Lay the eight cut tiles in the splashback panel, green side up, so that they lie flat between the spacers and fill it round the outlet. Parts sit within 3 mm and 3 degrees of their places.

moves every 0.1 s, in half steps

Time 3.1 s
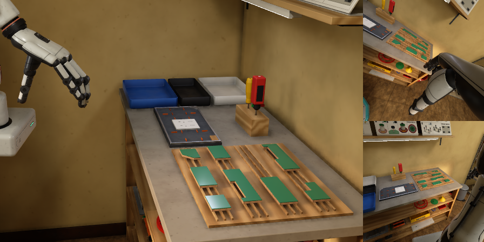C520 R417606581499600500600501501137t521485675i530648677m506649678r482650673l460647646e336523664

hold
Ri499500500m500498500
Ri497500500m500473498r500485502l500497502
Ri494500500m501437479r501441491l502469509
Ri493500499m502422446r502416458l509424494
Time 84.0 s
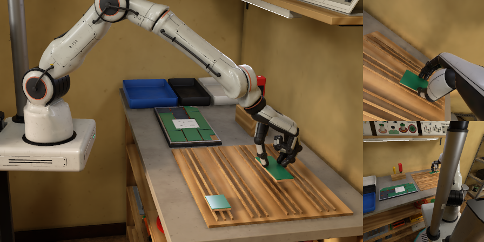C520 R573659613500600500598500520034t519540676i534592678m510597678r486558584l470558575e454546622

R466468627500502500500r499501496l500501497
R462474629
R460480627
R458482631500500502500r500502499l500501499
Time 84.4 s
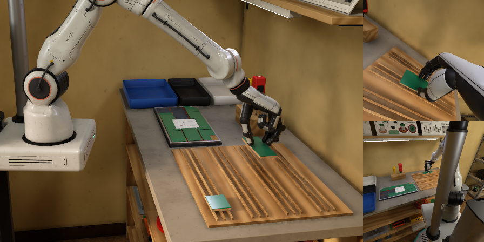C520 R565654641500600500598500519034t519540676i534592678m510597678r486558581l469558573e445537634

R456486627
R454486629
R454490627r499502499
R452492625502502502500
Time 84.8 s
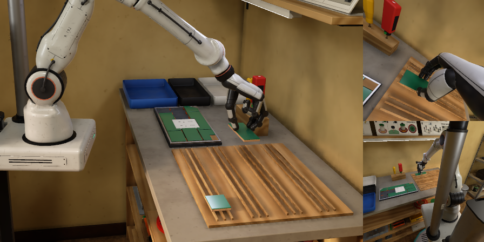C520 R555652669500600500598500518034t519540676i534592678m510597678r486561580l469559573e437533644

R450494625
R448492625502502500500
R446494623
R444498623
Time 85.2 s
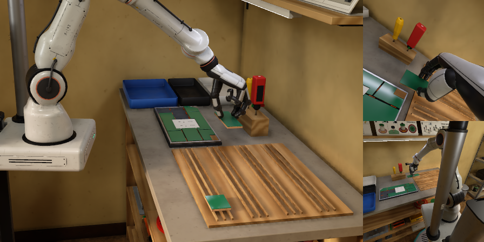C520 R544651696500600500599500517034t519540676i534592678m510597678r485561580l469559572e431531651

R442502621
R442504619502502502500
R438506619
R436508617
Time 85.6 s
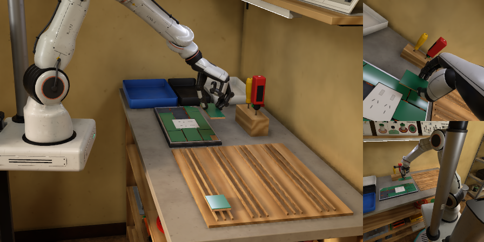C520 R531652723500600500599500516034t519540676i534592678m510597678r485561580l469559572e428531660

R434510613500500500500
R432512615
R430516613502500500500
R432520611
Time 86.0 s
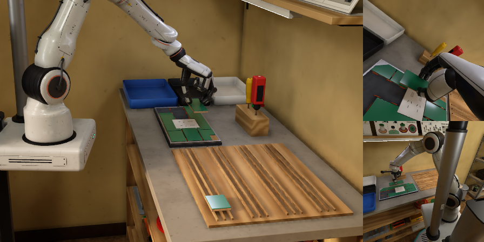C520 R516656749500600500599500515034t519540676i534592678m510597678r485561580l469559572e426534671

R432526607
R436532595502500502500
R445538575
R457540553502500500500
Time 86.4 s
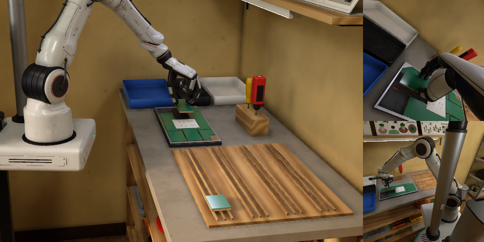C520 R503664768500600500599500515034t519540676i534592678m510597678r485561580l469559572e425540684

R476536526
R492526506
R500512498
hold
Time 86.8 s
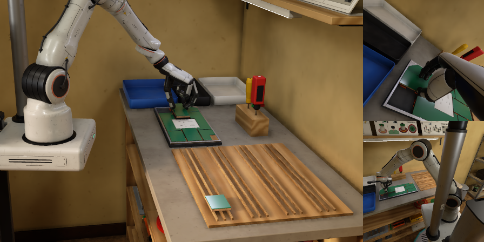C520 R501669771500600500599500515034t519540676i534592678m510597678r485561580l469559572e426543688

hold
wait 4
R500498496
hold
hold
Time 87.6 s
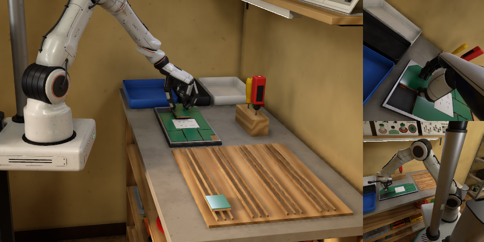C520 R501669770500600501599500515034t519540676i534592678m510597678r485561580l469559572e426543688

R498496498
hold
R498498498
R500500498
R500502498
R500502498
